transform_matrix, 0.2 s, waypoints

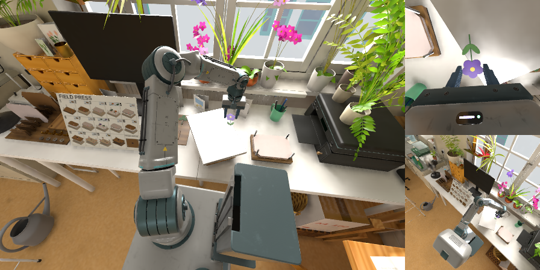R -113 -537 162, 0 0 -100, 100 5 0, 49. Base. Head -80 53. Camera -64 76 774, 10 -60 -80, -99 -17 0
matrix: -0.046 0.999 0.001 -0.113 0.999 0.046 0.002 -0.537 0.002 0.001 -1.000 0.162; gripper: 0.049
base: 0.000 0.000 0.000
head: -1.400 0.919

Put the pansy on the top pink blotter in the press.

matrix: -0.032 0.999 -0.002 -0.237 0.999 0.032 0.001 -0.508 0.001 -0.002 -1.000 0.145; gripper: 0.042
head: -1.396 0.919
